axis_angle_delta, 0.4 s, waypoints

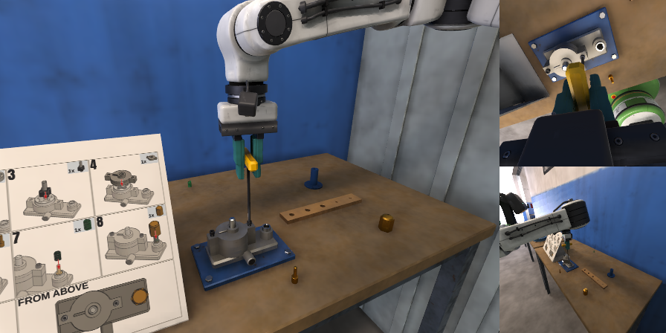R 757 237 190, 0 0 -100, -10 -99 0, 20. Base. Camera 356 364 364, 88 -29 -37, -31 -95 -2

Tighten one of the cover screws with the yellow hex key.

position: 0.0 -0.1 -0.1; rotation: -0.01 0.00 -1.00 43.7; gripper: 0.0
base: 0.0 0.0 0.0
